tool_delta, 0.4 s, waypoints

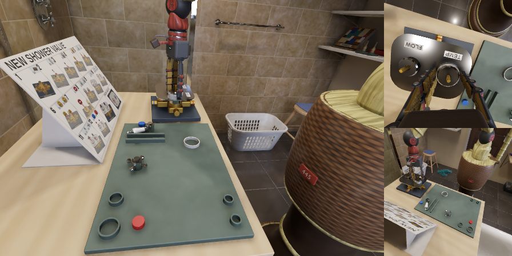R -44 259 726, 0 100 0, 46 0 -89, 58. Camera 372, 4 51 86, 100 -8 0

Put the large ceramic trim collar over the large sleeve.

R500501502500500500515
